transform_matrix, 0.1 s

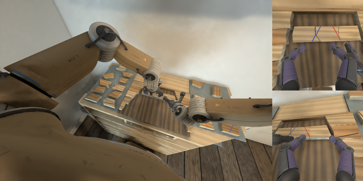R 501 -37 79, 75 21 -63, 12 -97 -19, 68, tips 0 -42 146, 0 42 146. L 486 94 82, 38 -2 -92, 12 -99 7, 71, tips 0 44 146, 0 -43 147. Base. Camera 87 33 605, 57 27 -78, 43 -90 0
right matrix: 0.654 0.119 0.747 0.501 -0.068 -0.974 0.214 -0.037 0.753 -0.191 -0.629 0.079; gripper: 0.068; thumb: 0.000 -0.042 0.146; index: 0.000 0.042 0.146
left matrix: 0.916 0.117 0.383 0.486 0.137 -0.990 -0.024 0.094 0.376 0.074 -0.923 0.082; gripper: 0.071; thumb: 0.000 0.044 0.146; index: 0.000 -0.043 0.147
base: 0.000 0.000 0.000

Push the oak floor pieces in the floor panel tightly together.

right matrix: 0.654 0.119 0.747 0.501 -0.068 -0.974 0.215 -0.036 0.754 -0.191 -0.629 0.074; gripper: 0.045; thumb: 0.000 -0.030 0.146; index: 0.000 0.030 0.146
left matrix: 0.916 0.117 0.383 0.486 0.137 -0.990 -0.024 0.094 0.376 0.074 -0.924 0.077
